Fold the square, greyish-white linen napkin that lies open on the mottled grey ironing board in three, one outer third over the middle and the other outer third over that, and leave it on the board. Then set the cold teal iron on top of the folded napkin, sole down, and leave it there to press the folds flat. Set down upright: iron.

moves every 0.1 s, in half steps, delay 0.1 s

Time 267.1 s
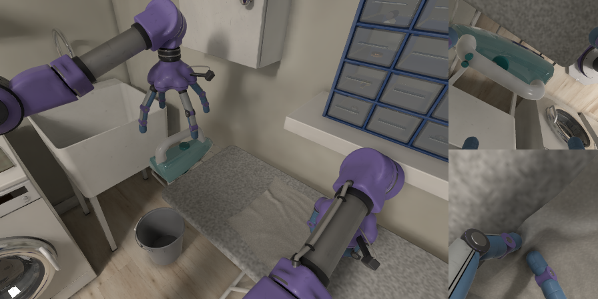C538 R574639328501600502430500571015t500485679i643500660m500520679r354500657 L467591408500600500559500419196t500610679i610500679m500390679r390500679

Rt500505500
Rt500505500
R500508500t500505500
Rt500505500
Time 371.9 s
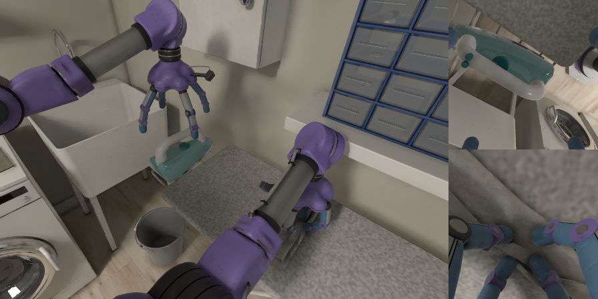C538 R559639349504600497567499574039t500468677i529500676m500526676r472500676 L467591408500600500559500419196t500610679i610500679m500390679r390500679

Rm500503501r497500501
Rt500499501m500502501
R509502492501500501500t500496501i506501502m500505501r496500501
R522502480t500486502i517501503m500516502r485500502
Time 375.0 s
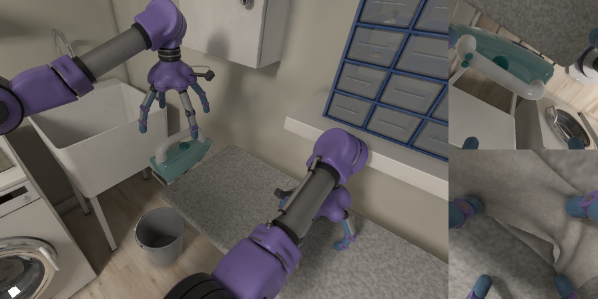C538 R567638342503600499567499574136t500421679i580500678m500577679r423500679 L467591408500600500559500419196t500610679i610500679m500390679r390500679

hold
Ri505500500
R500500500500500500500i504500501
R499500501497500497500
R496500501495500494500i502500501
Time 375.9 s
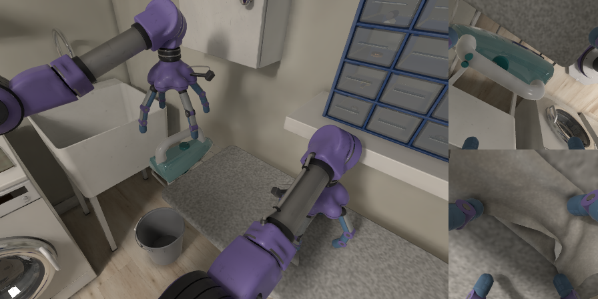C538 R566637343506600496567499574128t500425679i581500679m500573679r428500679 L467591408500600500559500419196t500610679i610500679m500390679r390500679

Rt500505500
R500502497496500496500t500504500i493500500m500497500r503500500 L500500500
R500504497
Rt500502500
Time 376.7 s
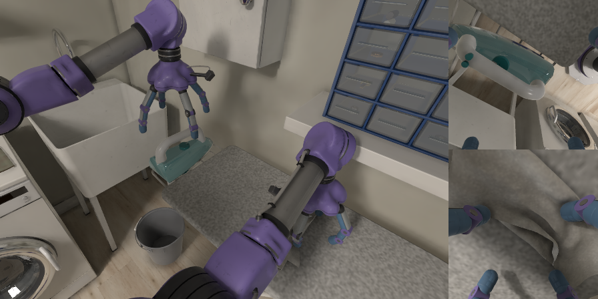C538 R566635343509599494567499574110t500434679i570500679m500564679r436500679 L467591408500600500559500419196t500610679i610500679m500390679r390500679

R474446502513500499500t500497500i498500500m500504500r496500500
R462448503517500498500t500488500i508500500m500514500r486500500
R460460501516500499500m500513500
R467470503514500501500
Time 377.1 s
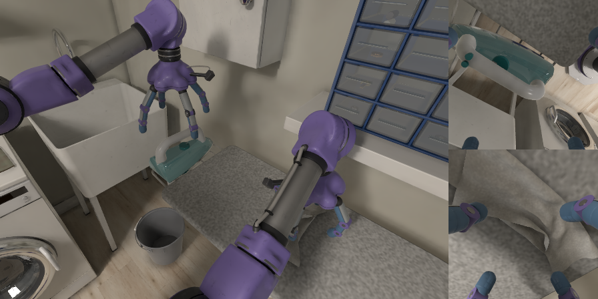C538 R560626343511599503567491574126t500427679i573500679m500572679r428500679 L467591408500600500559499419196t500610679i610500679m500390679r390500679

R474478502510500502500
R482484501506500500500
hold
hold
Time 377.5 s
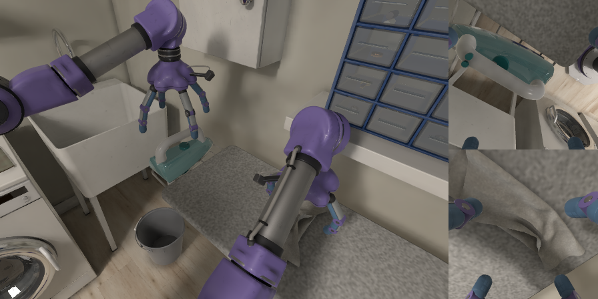C538 R555622344511599509567486573135t500423679i578500679m500577679r423500679 L467591408500600500559500419196t500610679i610500679m500390679r390500679

hold
R510514505497500506500t500497500i503500500m500504500r497500500
R519530509494498511500
R527546511491498514500
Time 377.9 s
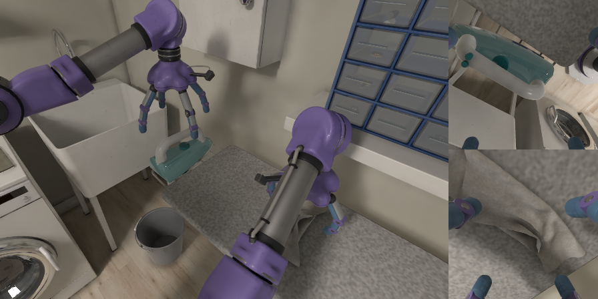C538 R556624345508599507567489573138t500421679i579500679m500579679r421500679 L467591408500600500559500419196t500610679i610500679m500390679r390500679

R527550511490500512500m500501500
R520546506494500508500
R510538505497500503500
R503528500499500501500
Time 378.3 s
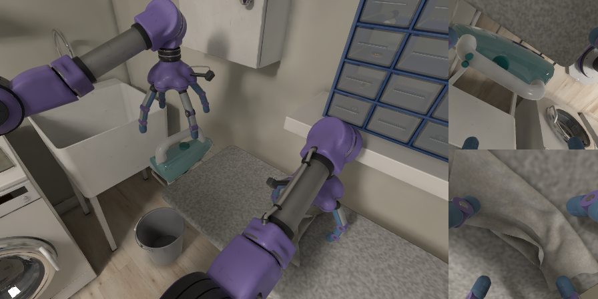C538 R561634346500600501567499574141t500420679i580500679m500581679r420500679 L467591408500600500559500419196t500610679i610500679m500390679r390500679

R499522501
R500518500
R500514500
hold
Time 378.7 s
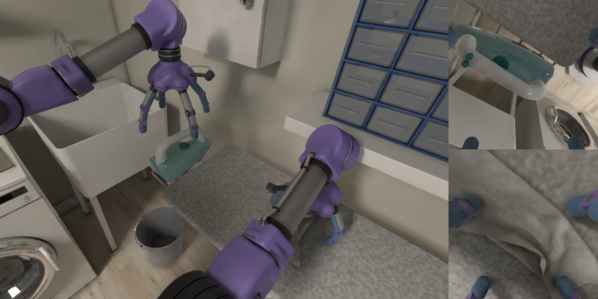C538 R561638346499600501567500574141t500420679i580500679m500581679r420500679 L467591408500600500559500419196t500610679i610500679m500390679r390500679

hold
hold
R494500503499502499500t500492500i508500500m500508500r492500500
R488500505499504499500r491500500
R484500507499504499500
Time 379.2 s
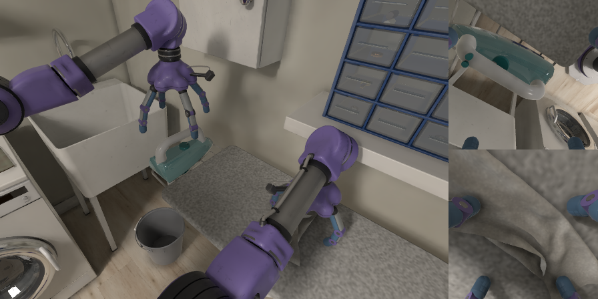C538 R560639346499600501568500574145t500418679i582500679m500582679r418500679 L467591408500600500559500419196t500610679i610500679m500390679r390500679

R486500505499504499500t500498500
R491500505
hold
hold
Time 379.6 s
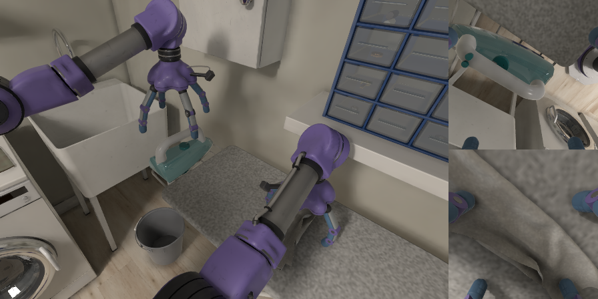C538 R558638348501600500570500572157t500412679i588500679m500588679r411500679 L467591408500600500559500419196t500610679i610500679m500390679r390500679

hold
hold
R494500503t500489500i511500500m500511500r490500500
R490500507500502500500
R486500508m500508500
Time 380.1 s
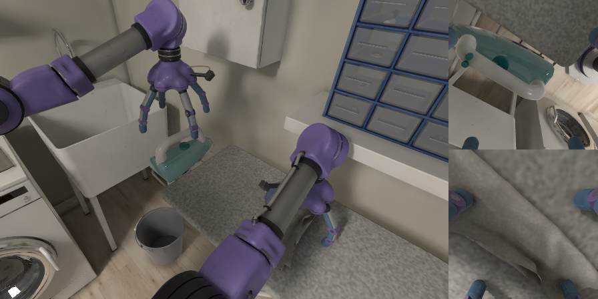C538 R557638348500600500570500572169t500405679i594500679m500594679r406500679 L467591408500600500559500419196t500610679i610500679m500390679r390500679

R487500507501502501500
R493502504
hold
hold
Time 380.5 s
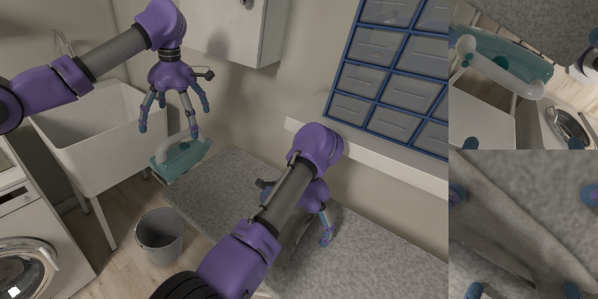C538 R555639349500600500571500571178t500401679i598500679m500599679r402500679 L467591408500600500559500419196t500610679i610500679m500390679r390500679

hold
R497500503500496500500
R494500505499492501500
R493500507499490501500
R493500507499490499500
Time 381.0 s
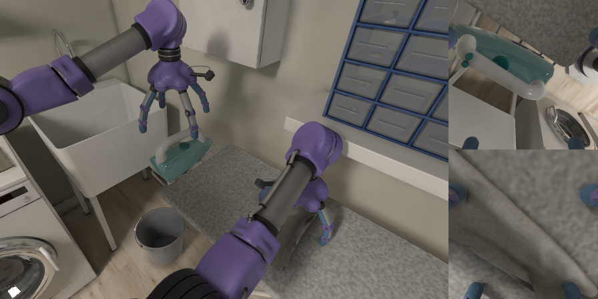C538 R554639350499600500568500573178t500401679i598500679m500599679r402500679 L467591408500600500559500419196t500610679i610500679m500390679r390500679

R493500507499490499500
R493500507500492500500
R496500504500494500500
R499500501500498500500
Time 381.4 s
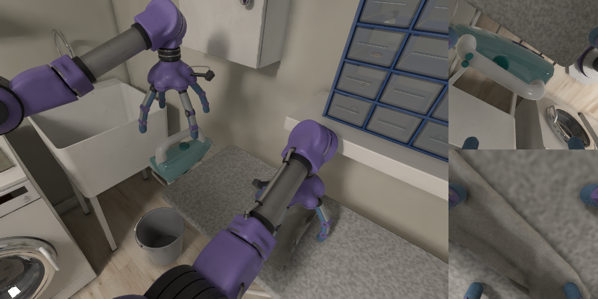C538 R553639351500600500563500578178t500401679i598500679m500599679r402500679 L467591408500600500559500419196t500610679i610500679m500390679r390500679

hold
hold
R500482500503498497500
R499460499506494495500
R494446497509484492500
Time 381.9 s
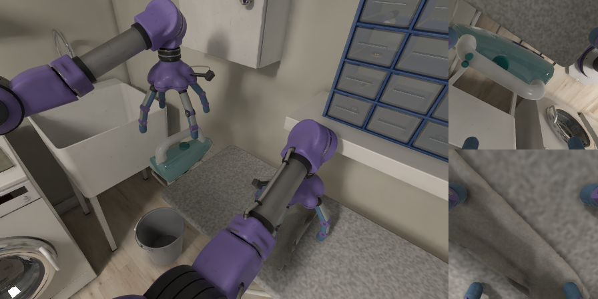C538 R553637352500600500562499578178t500401679i598500679m500599679r402500679 L467591408500600500559500419196t500610679i610500679m500390679r390500679

R486446497507476490500
R476456495505466490500
R469468493503458492500
R469474493502454493500
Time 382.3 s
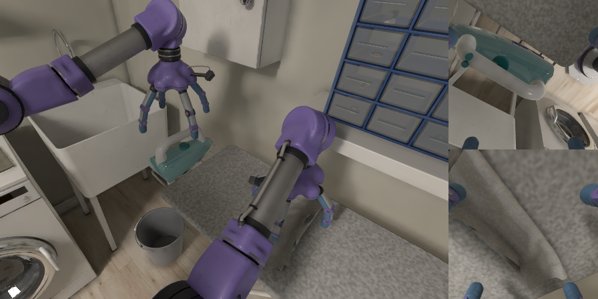C538 R550627351507600506548491587178t500401679i598500679m500599679r402500679 L467591408500600500559499419196t500610679i610500679m500390679r390500679

R471474492500454492500
R472478493500458492500
R473480495502462493500
R479484495500470494500
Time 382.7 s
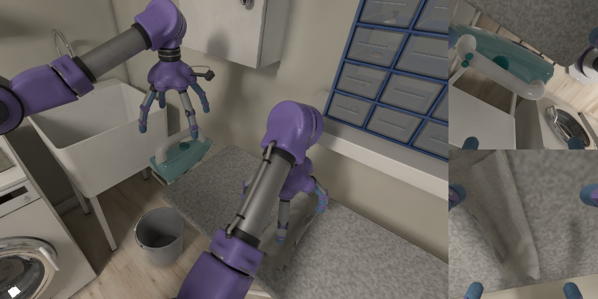C538 R544621349511599511516487598178t500401679i598500679m500599679r402500679 L467591408500600500559499419196t500610679i610500679m500390679r390500679

R485488495500476497500
R489492497499484499500
R493494498499488499500
R494496500
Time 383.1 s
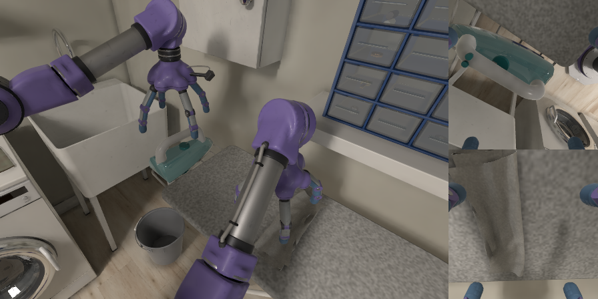C538 R540618348513598513497487599178t500401679i598500679m500599679r402500679 L467591408500600500559500419196t500610679i610500679m500390679r390500679

R497498500500498500500
R500500500
hold
hold
R491498514503500500500t500514500i488500500m500489500r512500500 L475496532501494501500
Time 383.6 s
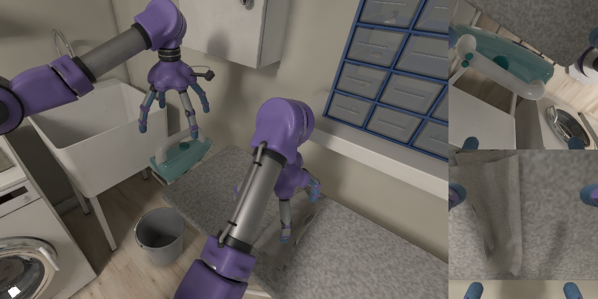C538 R540618348513598514495487599178t500401679i598500679m500599679r402500679 L467591408500600500559500419196t500610679i610500679m500390679r390500679

R481494529 L448492565504488502500
R470492541503502500500i488500500m500489500r512500500 L429490582504486502500
R464490547503502500500t500504500i488500500m500489500r512500500 L429490580504486502500
R455486558504502502500i487500500m500489500r512500500 L431486575504486502500
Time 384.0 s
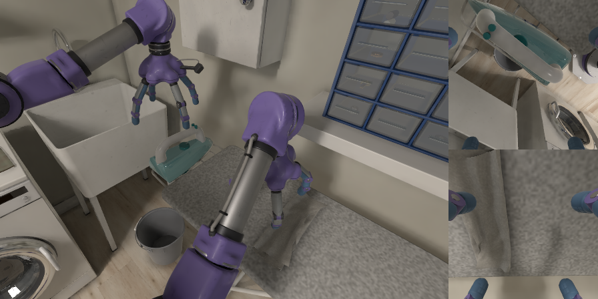C538 R534616356512598516495485599150t500415679i583500679m500585679r417500679 L455589422499600502566502425196t500610679i610500679m500390679r390500679

R444482572507500502500t500504500i488500500m500489500r512500500 L427486574504486502500
R436480576t500507500i488500500m500489500r512500500 L425486572504486502500
R435476574504500502500t500509500i488500500m500488500r512500500 L425486570507484502500
R432474574504500502500t500509500i488500500m500488500r512500500 L423484567507484502500
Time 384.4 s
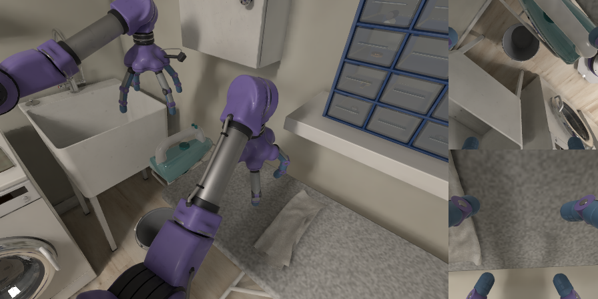C538 R523613369511598519496481598132t500421679i570500679m500573679r430500679 L441586436497600504573505432196t500610679i610500679m500390679r390500679

R434472573504500502500t500509500i495500500m500489500r505500500 L421484562504486502500
R431472570504500502500t500511500i496500500m500495500r505500500 L419482562504486502500
R431470567504500502500t500511500m500496500 L417482561504486502500
R431468567t500502499i494500499m500494499r506500499 L417482558506486503500
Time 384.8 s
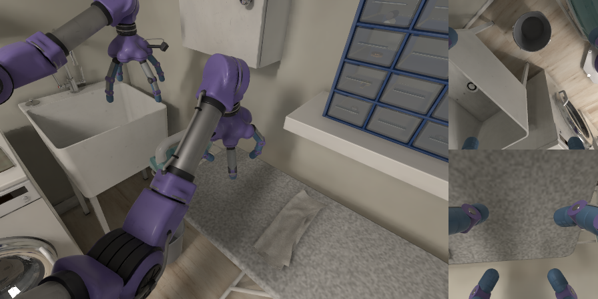C538 R507606386510597522496479598106t500436679i561500679m500562679r439500679 L422582451496600507581508441196t500610679i610500679m500390679r390500679

R432464568503500500500t500509498i483500497m500482497r517500497 L415482555506486503500
R434462567t500505499i496500499m500495499r505500499 L415480552506486500500
R435460568503500497500t500512498i491500498m500491498r509500498 L418480547506486500500
R437464573t500499501i509500502m500510502r490500502 L448488529
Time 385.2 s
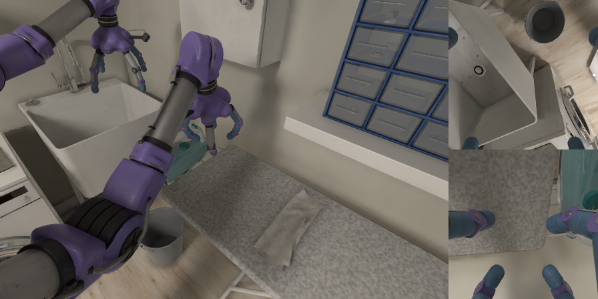C538 R495599399510597523496478597089t500442678i551500677m500551677r449500677 L406579461494599510585510449196t500610679i610500679m500390679r390500679

R438470574 L481494512
R435482571497500500500
R432496568494500500500m500503500 L501500499
R440512556494498503500
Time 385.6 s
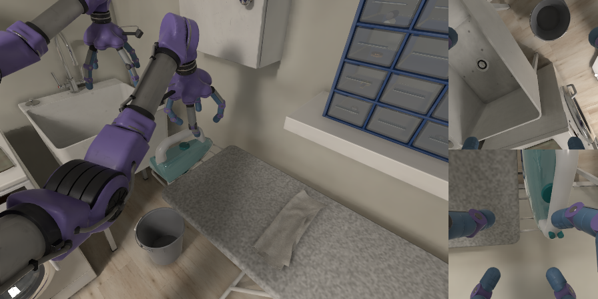C538 R479594416511597520496480598099t500441679i559500679m500560679r441500679 L401577463493599511587511451196t500610679i610500679m500390679r390500679

R456522541496498504500
R472524526497500503500
R478518518497500503500
R487510509
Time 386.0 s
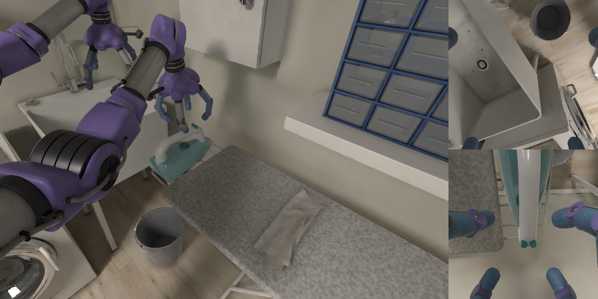C538 R472598422509598516496484599099t500441679i559500679m500559679r440500679 L402578463493599511586511451196t500610679i610500679m500390679r390500679

hold
R500502500
hold
hold
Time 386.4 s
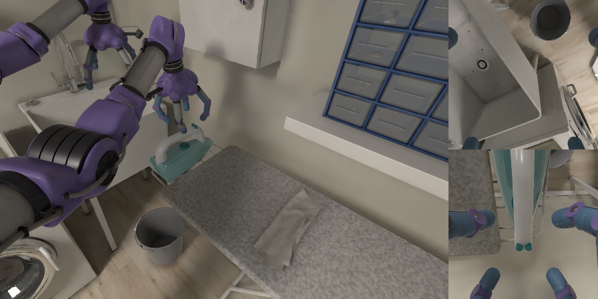C538 R471599422508598516496484599099t500441679i559500679m500559679r440500679 L402578463493599511586511451196t500610679i610500679m500390679r390500679

R500512500t500503499i496500499m500496499r504500499
R497522500t500511498i485500497m500485497r516500497
R496534501t500503499i495500499m500495499r506500499
R496538501t500512498i483500496m500483496r517500496
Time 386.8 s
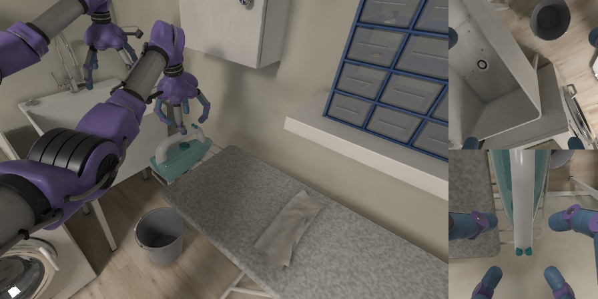C538 R471603423508598516496484599083t500448677i550500677m500550677r450500677 L402578463493599511586511451196t500610679i610500679m500390679r390500679

R497546500t500497502i505500502m500505502r495500502
R499550499m500506502
R499546499
R500540500t500498500
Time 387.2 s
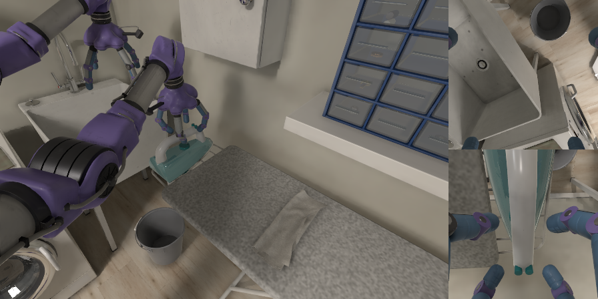C538 R470613422508598516496484599088t500446679i554500679m500553679r447500679 L402578463493599511587511451196t500610679i610500679m500390679r390500679

R500532500
R500522500
R500512500
hold
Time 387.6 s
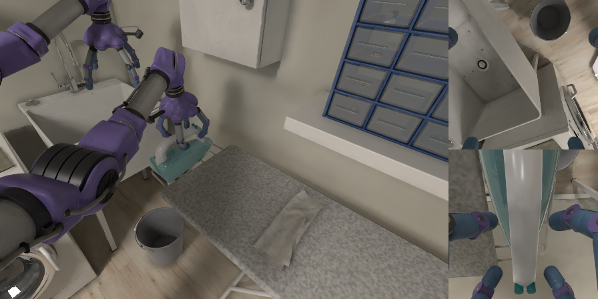C538 R470618422508598516496484599089t500445679i555500679m500554679r446500679 L402578463493599511587511451196t500610679i610500679m500390679r390500679

hold
hold
Rt500506500i494500500m500494500r507500500
Rt500512500i488500500m500488500r513500500
Rt500512500i488500500m500488500r513500500
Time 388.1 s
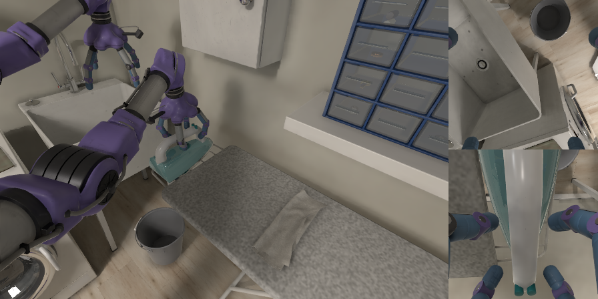C538 R470618422508598516496484599078t500451679i549500679m500549679r452500679 L402578463493599511586511451196t500610679i610500679m500390679r390500679

Rt500512500i487500500m500488500r513500500
Rt500512500i487500500m500488500r513500500
Rt500512500i487500500m500488500r513500500
Rt500512500i487500500m500488500r514500500
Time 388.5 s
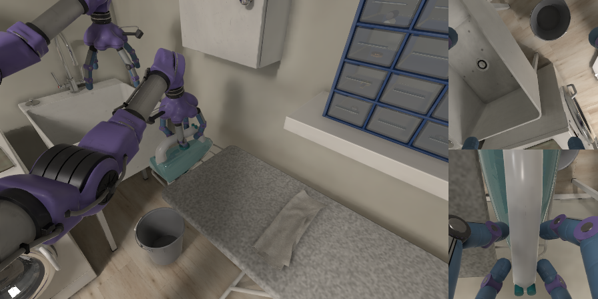C538 R470618422508598516496484599047t500467679i534500679m500534679r468500680 L402578463493599511586511451196t500610679i610500679m500390679r390500679

Rt500512500i487500499m500487500r514500499
Rt500510500i490500499m499498499r506500499
Rt500503497i493500495m499491494r509501494
Rt500509492i483499489m498479487r520501487
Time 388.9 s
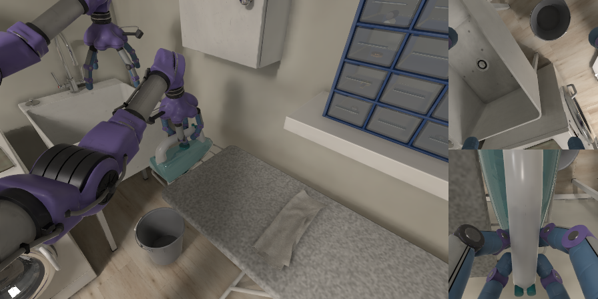C538 R470618422508598516496484599032t500478680i523501679m502529680r475499680 L402578463493599511586511451196t500610679i610500679m500390679r390500679

Rt500516487i473499481m498467480r531502479
Rt500516490
Rt500514492i478498486m495476486r524506485
Rm498483489r518504488
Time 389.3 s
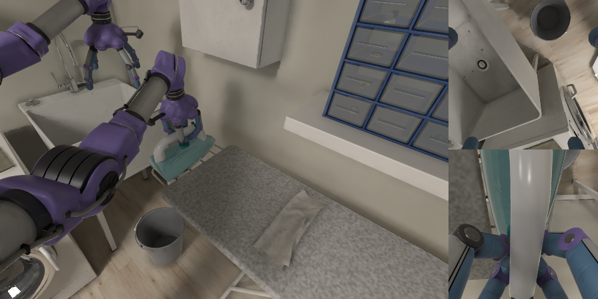C538 R470619422508598516496484599006t500487671i510500670m502512671r489497671 L402578463493599511586511451196t500610679i610500679m500390679r390500679

Ri485500490m499484490
Rt500509495i484500490r518502488
Rm499483490
Rt500510495i484500489m499483489r519502488
